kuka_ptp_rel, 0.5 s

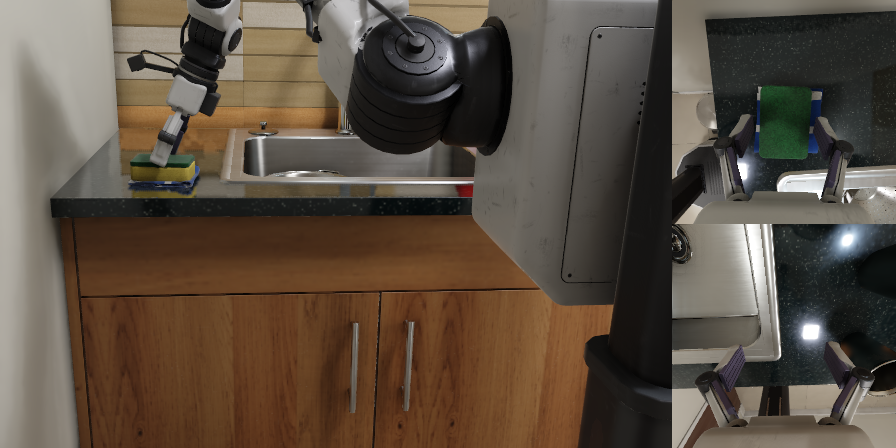R joints 129 -16 66 12 -63 7, 661 -96 259, 0 0 -100, 0 -100 0, 96. L joints 136 28 88 -59 -49 105, 586 538 216, 4 40 -92, 100 -9 0, 76. Torso joints 620. Camera -614 392 469, 95 -11 -30, -11 -99 3

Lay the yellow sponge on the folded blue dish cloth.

R: PTP_REL {A1 -0.04, A2 -0.01, A3 -0.07, A4 -0.01, A5 -0.04, A6 0.02}
L: PTP_REL {A1 14.08, A2 0.32, A3 10.91, A4 -1.58, A5 -6.55, A6 2.66}
